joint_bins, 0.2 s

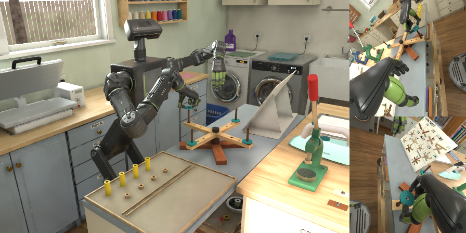R joints 68 33 -51 131 76 -87 39, 334 -16 154, -13 10 -99, 60 80 0, 23, tips 17 21 106, 16 73 108, 6 45 64, -10 42 57, -22 41 52. L joints 102 91 -76 125 121 -78 -24, 317 291 205, -1 0 -100, -46 89 0, 72, tips 15 -3 124, 21 -90 125, 4 -90 126, -12 -91 121, -28 -93 108. Torso joints 402. Base. Camera 1088 -1209 663, -54 76 -36, 82 57 -2

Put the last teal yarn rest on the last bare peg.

127 127 127 128 128 129 130 22 128 128 128 128 128 128 128 128 128 128 128 128 128 128 128 128 128 128 128 128 128 128 191 128 128 128 128 128 128 128 128 128 128 128 128 128 128 128 128 128 128 128
